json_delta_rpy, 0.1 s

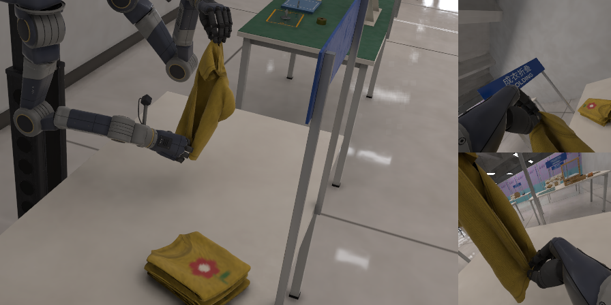R 442 -12 131, 1 85 -53, 100 0 1, 0, tips 15 37 125, 21 52 126, 4 52 126, -12 50 121, -28 55 109. L 477 58 456, 47 -44 -77, -57 51 -64, 0, tips 18 -45 122, 18 -56 126, 4 -50 124, -12 -47 122, -28 -49 110. Base. Camera 1116 -1482 1051, -29 82 -50, 91 39 11

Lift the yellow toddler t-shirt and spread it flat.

{"right": {"position": {"x": 0.4, "y": 0.5, "z": -0.3}, "thumb": {"thumb_x": 0.0, "thumb_y": 1.5, "thumb_z": -0.2}, "index": {"index_x": 0.2, "index_y": -0.9, "index_z": -0.4}, "middle": {"middle_x": 0.0, "middle_y": -1.1, "middle_z": -0.3}, "little": {"little_x": 0.0, "little_y": -1.5, "little_z": 0.0}}}
